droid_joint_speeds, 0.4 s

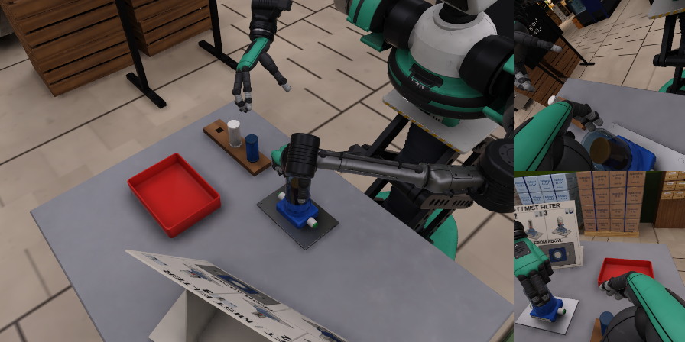R joints 62 92 -41 132 -82 46 -125, 450 -186 192, 0 64 -77, 100 0 0, 96, tips 15 -12 123, 21 106 124, 4 106 125, -13 107 122, -28 104 102. L joints 103 25 -87 72 127 -83 -74, 517 19 113, 0 -1 -100, 50 87 0, 73, tips 15 -3 124, 24 -91 125, 7 -91 125, -10 -40 66, -21 -39 59. Torso joints 205. Base. Camera 904 468 809, -36 -57 -74, -82 57 -5

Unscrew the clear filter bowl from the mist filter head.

[0.00, 0.00, 0.00, 0.00, 0.00, 0.00, 0.00, 0.00, 0.000, 0.000, 0.000, 0.000, 0.000, 0.000, 0.000, 0.000, 0.000, 0.000, 0.000, 0.000, 0.000, 0.000, 0.000, 0.00, -0.01, -0.01, -0.02, -0.01, -0.02, 0.00, 0.27, 0.000, -0.010, 0.000, -0.001, 0.009, -0.001, 0.001, 0.007, -0.001, 0.000, 0.000, 0.000, 0.000, 0.000, 0.000, 0.000, 0.000, 0.000, 0.000]
